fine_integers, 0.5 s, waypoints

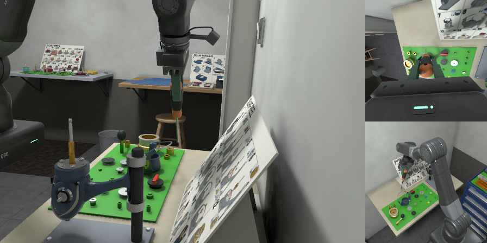R 627 -10 252, 3 33 -94, 3 -94 -33, 31. Base. Camera 747 -768 373, -13 96 -25, 99 15 5
62697,-1032,25250,-28007,-356,-507,3099,0,0,0

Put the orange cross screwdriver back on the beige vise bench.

68895,7586,21148,-23657,-13705,-3375,64,61,-49,10
